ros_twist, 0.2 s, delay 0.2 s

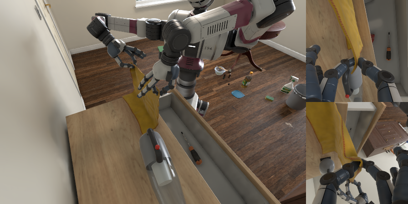R 348 -266 380, 9 74 -67, -84 42 34, 0, tips 0 -3 143, 23 78 145, 0 9 150, -23 77 145. L 513 -73 397, 4 -18 -98, -42 89 -18, 0, tips 0 8 146, 23 -78 145, 0 -6 148, -23 -83 144. Camera 962 45 826, -65 -21 -73, -31 95 0

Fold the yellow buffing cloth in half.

right_twist: {linear: {x: -0.013, y: 0.014, z: -0.014}, angular: {x: 0.06, y: -0.02, z: 0.04}}
right_gripper: {position: 0.000}
right_thumb: {thumb_x: 0.000, thumb_y: 0.000, thumb_z: 0.000}
right_index: {index_x: 0.000, index_y: 0.000, index_z: 0.000}
right_middle: {middle_x: 0.000, middle_y: 0.000, middle_z: 0.000}
right_ring: {ring_x: 0.000, ring_y: 0.000, ring_z: 0.000}
left_twist: {linear: {x: -0.012, y: 0.010, z: -0.018}, angular: {x: 0.04, y: 0.02, z: 0.01}}
left_gripper: {position: 0.000}
left_thumb: {thumb_x: 0.000, thumb_y: 0.000, thumb_z: 0.000}
left_index: {index_x: 0.000, index_y: 0.000, index_z: 0.000}
left_middle: {middle_x: 0.000, middle_y: 0.000, middle_z: 0.000}
left_ring: {ring_x: 0.000, ring_y: 0.000, ring_z: 0.000}
